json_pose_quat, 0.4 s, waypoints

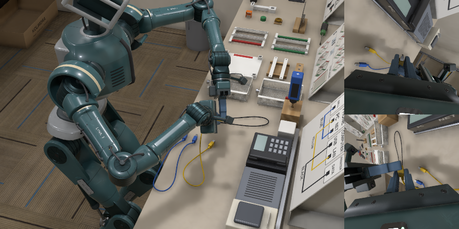R 471 1 152, 15 75 -65, 25 -66 -71, 15. L 491 17 154, 25 -66 -71, 25 -66 71, 15. Base. Camera 753 -1365 1293, -24 74 -63, 95 31 0
{"right": {"position": [0.471, 0.001, 0.152], "rotation": [0.403, -0.903, -0.086, -0.119], "gripper": 0.015}, "left": {"position": [0.491, 0.017, 0.154], "rotation": [0.376, 0.909, 0.167, 0.070], "gripper": 0.015}, "base": [0.000, 0.000, 0.000]}

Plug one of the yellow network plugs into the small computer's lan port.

{"right": {"gripper": 0.000}, "left": {"position": [0.488, 0.023, 0.159], "rotation": [0.373, 0.909, 0.173, 0.069], "gripper": 0.027}}
